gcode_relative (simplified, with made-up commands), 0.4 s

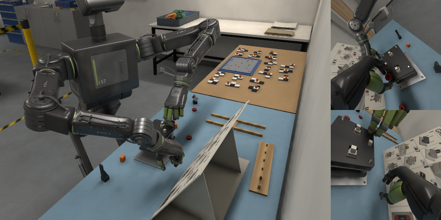R 518 -13 58, 0 0 -100, 11 99 0, 31, tips 15 24 125, 24 70 125, 6 69 125, -10 40 66, -21 39 59. L 391 106 139, 1 1 -100, -46 89 0, 29, tips 15 -25 125, 24 -69 125, 7 -68 126, -10 -40 66, -21 -39 59. Base. Camera 1053 -429 673, -69 52 -50, 61 79 -2

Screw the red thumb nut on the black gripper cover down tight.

T1 G91 G1 X0.1 Y0.0 Z0.0 A0.0 B0.0 C0.0 S30.8
T2 G91 G1 X-0.6 Y-0.5 Z0.5 A-0.3 B-0.1 C28.5 S29.0
